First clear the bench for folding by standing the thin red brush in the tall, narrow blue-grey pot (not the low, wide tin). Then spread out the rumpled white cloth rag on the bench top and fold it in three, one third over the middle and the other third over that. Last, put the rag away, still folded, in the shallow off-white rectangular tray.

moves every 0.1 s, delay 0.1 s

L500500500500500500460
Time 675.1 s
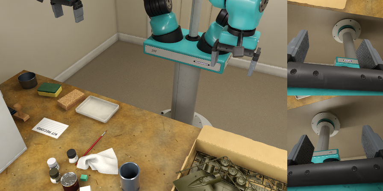C539 R426593484500600500413500549094 L563600404500600499413500549094

L493504501500500500460
L483510502500500500460
L471516502499500500460
L462520503498500501460
L457523504499500501465
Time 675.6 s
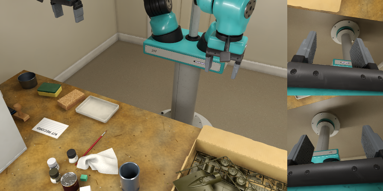C539 R426593484500600500413500549094 L551606404499600498413500549058

L456524504499499501500
L455524504498499501500
L456524504498500501500
L456524504
L455524504499500501500
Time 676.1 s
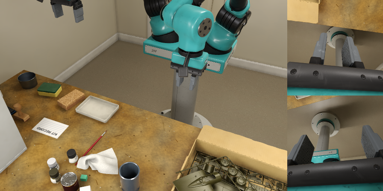C539 R426593484500600500413500549094 L526619406498600496413500548032

L455524504498499501500
L455524504
L456524504498500501500
L455524504498500502500
L455524504
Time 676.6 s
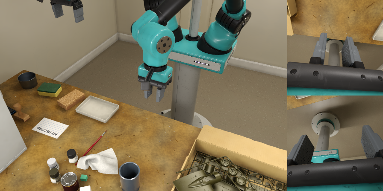C539 R426593484500600500413500549094 L501632408496600493412500548032

L455525505499500501500
L456525505498500501500
L456524504498500501500
L456525503498499501500
L456525504
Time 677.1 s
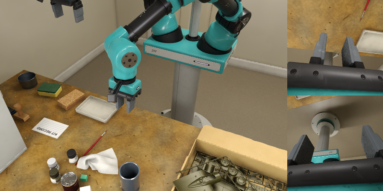C539 R426593484500600500413500549094 L477646410495599490412500547032

L460528504499500501500
L465532503499500501500
L471535502498500501500
L476537502
L484532501499500501500
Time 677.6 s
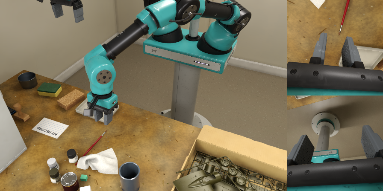C539 R426593484500600500413500549094 L459664412494599488412500547032

L489525501
L494514500
hold
hold
L499502499
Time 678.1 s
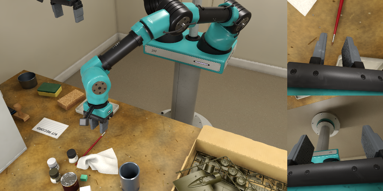C539 R426593484500600500413500549094 L455671412494599488412500547032

L497510495500501500500
L494518490
L494523490500501500500
L495524493500502500500
L497521496
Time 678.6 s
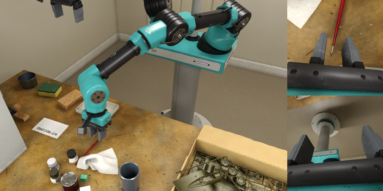C539 R426593484500600500413500549094 L453680408494599488413500549032

L499517498
L500509499
L500503500
hold
hold
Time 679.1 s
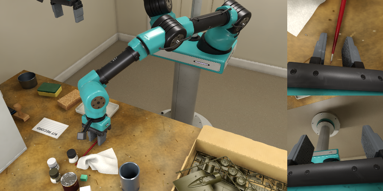C539 R426593484500600500413500549094 L453683408493599488413500549032

hold
hold
L500500500500500500468
hold
hold
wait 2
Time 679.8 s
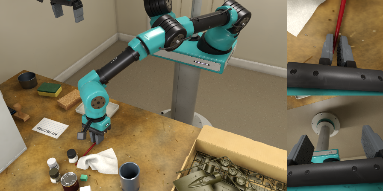C539 R426593484500600500413500549094 L453683408493599488413500549006

hold
L501487502
L503473504500499501500
L504460500501496502500
L505454494504493503500
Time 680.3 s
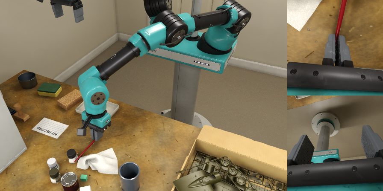C539 R426593484500600500413500549094 L454675408493599488412499548005

L505450488506491505500
L505450484506489506500
L505456483507487507500
L505463483508485508500
L506475485508484508500
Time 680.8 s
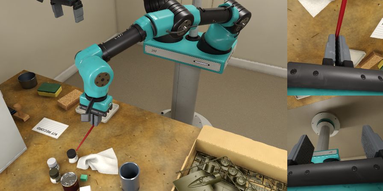C539 R426593484500600500413500549094 L456649401483598497405484528005

L505486487508485508500
L505492488508485508500
L505495488508485508500
L505493488508484508500
L505495489508485508500
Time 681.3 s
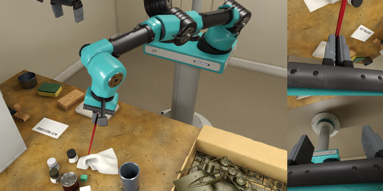C539 R426593484500600500413500549094 L460642394468595504405468496005

L506494488508485509500
L505495488508485509500
L505495488508485508500
L505494488508485508500
L505494488508484508500
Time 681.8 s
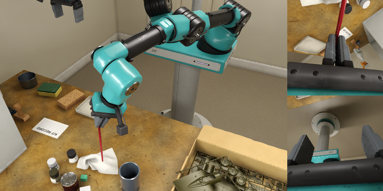C539 R426593484500600500413500549094 L462639388451587506418457464005

L505494488508485508500
L505494488507485508500
L505495488508485508500
L506493487508485508500
L506495487508484508500
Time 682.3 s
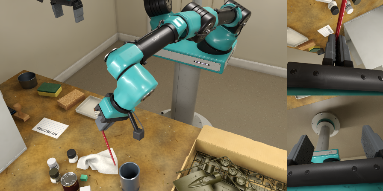C539 R426593484500600500413500549094 L465636381437578503440453435005

L506493488507485508500
L506494487508485508500
L506494487508485508500
L506494487508485508500
L506494487508484509500
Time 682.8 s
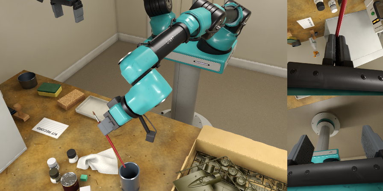C539 R426593484500600500413500549094 L469633374426567493469457415005

L506494487507484508500
L506494487507485508500
L506494487508485508500
L507494486508485508500
L506495487508485508500
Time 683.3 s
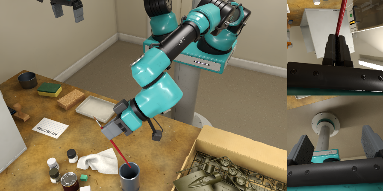C539 R426593484500600500413500549094 L472629367420557480502469405005

L507495487508485508500
L507494487508485508500
L507494486507485508500
L507494486507484508500
L507495487508485508500
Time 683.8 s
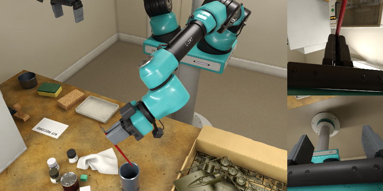C539 R426593484500600500413500549094 L476626359420548464533485407005

L506496489507486507500
L505496491505489506500
L503497493504492504500
L502499496
hold
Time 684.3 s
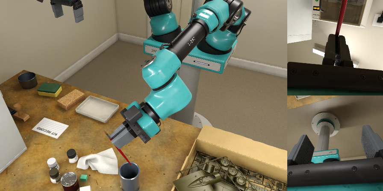C539 R426593484500600500413500549094 L479624354423544453552500415005

hold
L500510500
L501520501
L501526501
L502526501
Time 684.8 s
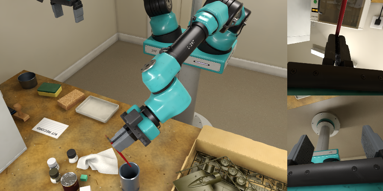C539 R426593484500600500413500549094 L479630355424544453552500415005

L501527501
L501525501
L501524501
L502522501
L502518501
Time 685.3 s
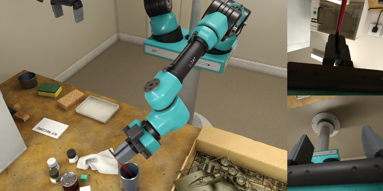C539 R426593484500600500413500549094 L480644355424544453552500415005

L502515501
L501513501
L501511501
L501506500
L501502500
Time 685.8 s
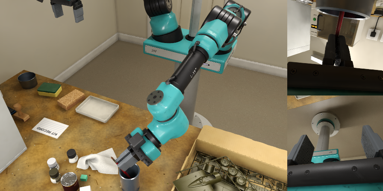C539 R426593484500600500413500549094 L480651356424544453552500415005

hold
hold
L500500499500500500525
hold
L500500500
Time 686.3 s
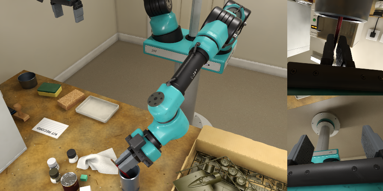C539 R426593484500600500413500549094 L481652355424544453552500415018

hold
hold
hold
L501499501
L509492505
L517484510
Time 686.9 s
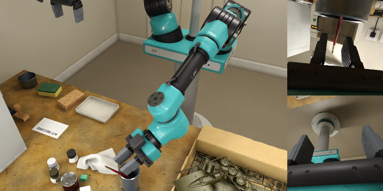C539 R426593484500600500413500549094 L481651356424544453552500415030

L523479515499502498503
L523480519499505496500
L514487517497508492500
L503498514496511489494
L497504512496513487500
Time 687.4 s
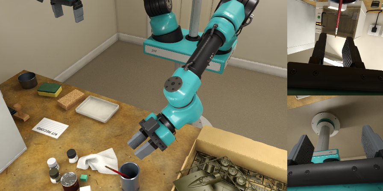C539 R426593484500600500413500549094 L491642364424549458545492411033

L497504511495513487500
L497504511495513487500
L498504511495513487500
L498504510495512487500
L498504510495512487500
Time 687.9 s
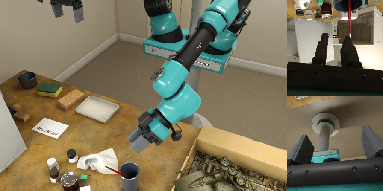C539 R426593484500600500413500549094 L489645370429564471517476405027

L498504511495513488500
L499504511495513488500
L499503511495512487500
L498503510495512487500
L498503510495512487500
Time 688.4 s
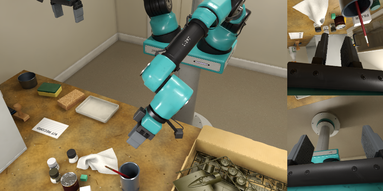C539 R426593484500600500413500549094 L488646376441578480488466407027

L499504510495512488500
L498504509495513488500
L497506508495513488500
L495507508495511488500
L494508507495511488500
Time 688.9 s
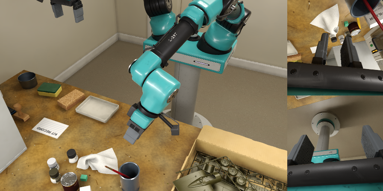C539 R426593484500600500413500549094 L487649381456588484458464417027

L492509506496511489500
L492510505496510490500
L491511506495510489500
L491511505495511489500
L491511504496511490500
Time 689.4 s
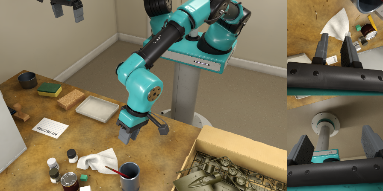C539 R426593484500600500413500549094 L483654384472595484435469430027

L491512504496510490500
L491510505496510489500
L491511505496510489500
L491511504495510490500
L491511504495511490500
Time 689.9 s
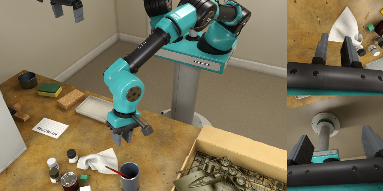C539 R426593484500600500413500549094 L478660386489597481418480447027

L491510504496511490500
L491510504496510489500
L491510504496510489500
L491510504496510490500
L493508503496508492500
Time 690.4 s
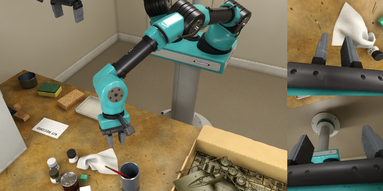C539 R426593484500600500413500549094 L473666389504596474406494466027

L495506502497506495500
L498503501499503497500
hold
L500500500
hold
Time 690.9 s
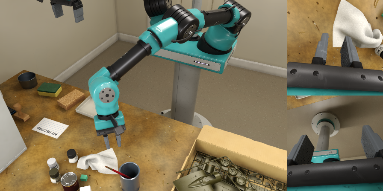C539 R426593484500600500413500549094 L471668389509595471404500473027

L500502499
L500510494
L500519489
L500525490
L500524493
L499521497
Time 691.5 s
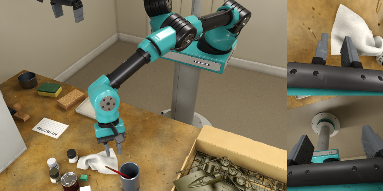C539 R426593484500600500413500549094 L471676386508595471404500473027

L500517499
L502510502502500501500
L504504504504500501500
L506504505506500501500
L506504506506500501500
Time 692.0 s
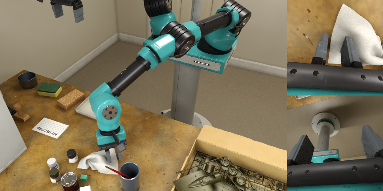C539 R426593484500600500413500549094 L472682386507596474404500473027

L506504505506500501500
L506504506507500501500
L507504506507500501500
L506504506506500501500
L506504506506500501500
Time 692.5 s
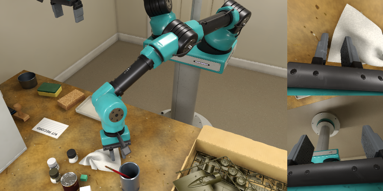C539 R426593484500600500413500549094 L475682389504599485404499473028

L506504506506500501500
L506504506506500501500
L506504507506500501500
L506504506506501501500
L505504505506500500500
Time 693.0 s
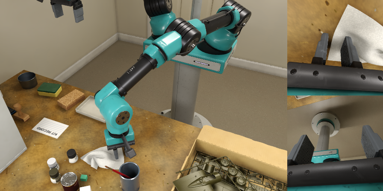C539 R426593484500600500413500549094 L477683392500600496404499473027

L504503503
L502503502
hold
hold
L499503501501500500493
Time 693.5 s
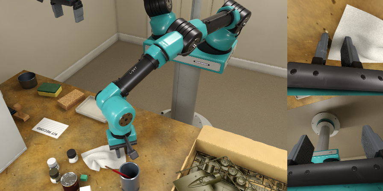C539 R426593484500600500413500549094 L479683393500600500404500473028

L498503500501500500486
L498503500
L498503501500500499491
L497503500
L497503500500500500495
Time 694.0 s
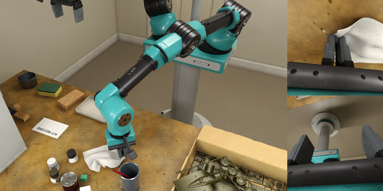C539 R426593484500600500413500549094 L477683392500600500404500473006

L497503500
L498503500
L498503501
L499503501
hold
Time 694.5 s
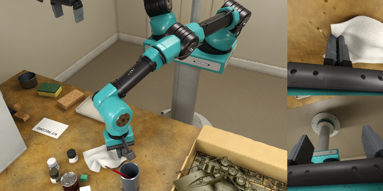C539 R426593484500600500413500549094 L476683392500600499404499473003

hold
L499491501501502499500
L499478500501504499500
L499465499500504500500
L499458499500505500500
L498454500500506500500
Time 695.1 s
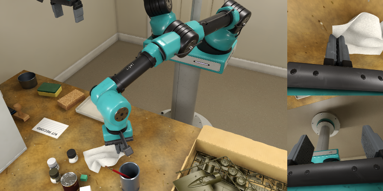C539 R426593484500600500413500549094 L476672392500600500403500478003

L498455501500506500500
L499454502500506500500
L499457506500508500500
L498463516500512500500
L498470527501515500500
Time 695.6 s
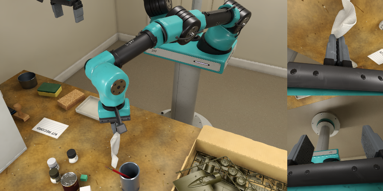C539 R426593484500600500413500549094 L475648394500600499400500492003

L498483535501516500500
L498493540500517500500
L499499542500517500500
L499500543501517500500
L499501540501516500500
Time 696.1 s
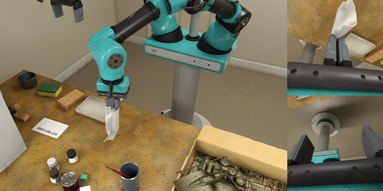C539 R426593484500600500413500549094 L474641415500600500403500523003

L499501536500515500500
L499501528500512500500
L499501519501508500500
L499500510501504500500
hold
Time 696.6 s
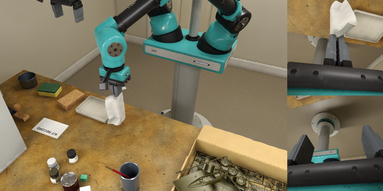C539 R426593484500600500413500549094 L473642430500600500410500544003

hold
hold
hold
L504510498
L509521496
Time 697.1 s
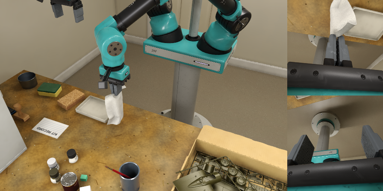C539 R426593484500600500413500549094 L473642430500600500410500544003

L513527494
L516529493
L519530490
L520529490
L520528490
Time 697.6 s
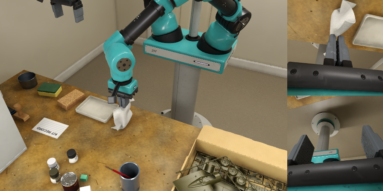C539 R426593484500600500413500549094 L481658426500600500410500544003

L520528490
L522527489
L523525489
L523522488
L523520488
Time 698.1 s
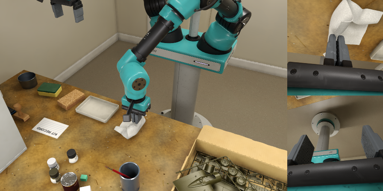C539 R426593484500600500413500549094 L493672420500600500410500544003

L524516488
L525515488
L524513488
L522512489
L518509490
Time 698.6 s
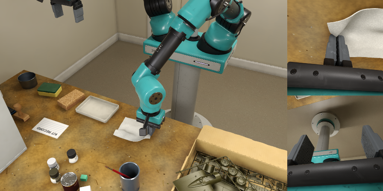C539 R426593484500600500413500549094 L506681414500600500410500544003

L514506492500500500514
L509503495500500500509
L506501497500500500516
L504501498
L505501498500500500511
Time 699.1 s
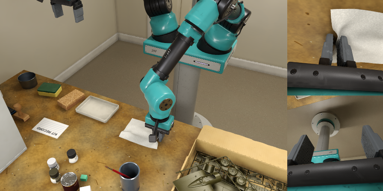C539 R426593484500600500413500549094 L512683411500600500410500544020

L505501499
L504499499
L502488499
L499475500
L493466505
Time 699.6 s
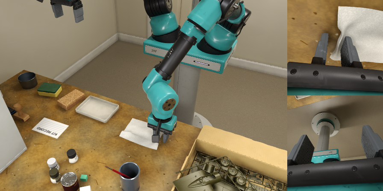C539 R426593484500600500413500549094 L514679410500600500410500544028

L485465510
L473474519
L464487526
L461495530
L463497528
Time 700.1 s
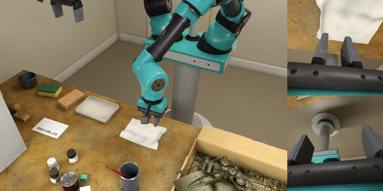C539 R426593484500600500413500549094 L501667419500600500410500544028

L471498521
L480499514
L490500507500500500500
hold
hold
